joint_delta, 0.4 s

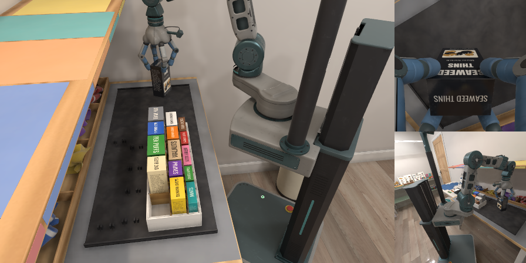R joints 24 -43 9 104 -1 67 -37, 545 49 216, 0 0 -100, 55 83 0, 72, tips 0 -45 157, 45 0 157, 0 46 157, -46 0 157. Torso joints 591. Base. Camera -158 868 704, 42 -66 -62, -85 -53 -1

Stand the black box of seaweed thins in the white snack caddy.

R428421411485471595653485t500513496i480500495m500479494r520500494 B500500500
